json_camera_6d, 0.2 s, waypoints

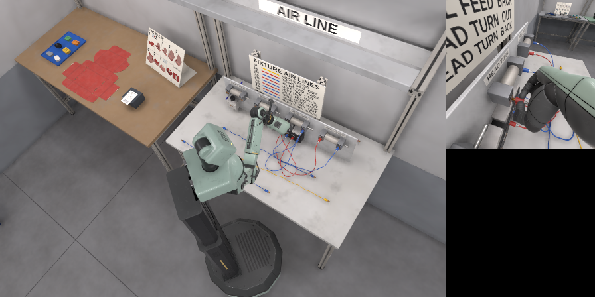R 376 -139 2045, 33 3 94, 78 55 -29, 0, tips 22 42 129, 24 67 131, 8 54 76, -13 52 68. Base. Camera 1925, -15 -49 -86
{"arm": {"position": [0.376, -0.139, 2.045], "rotation": [0.528, -0.834, -0.161, 0.783, 0.551, -0.289], "gripper": 0.000, "thumb": [0.022, 0.042, 0.129], "index": [0.024, 0.067, 0.131], "middle": [0.008, 0.054, 0.076], "ring": [-0.013, 0.052, 0.068]}, "base": [0.000, 0.000, 0.000]}

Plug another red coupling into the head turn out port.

{"arm": {"position": [0.376, -0.139, 2.045], "rotation": [0.528, -0.834, -0.160, 0.783, 0.551, -0.290], "gripper": 0.000, "thumb": [0.025, 0.056, 0.122], "index": [0.027, 0.055, 0.123], "middle": [0.008, 0.054, 0.076], "ring": [-0.013, 0.052, 0.068]}, "base": [0.000, 0.000, 0.000]}
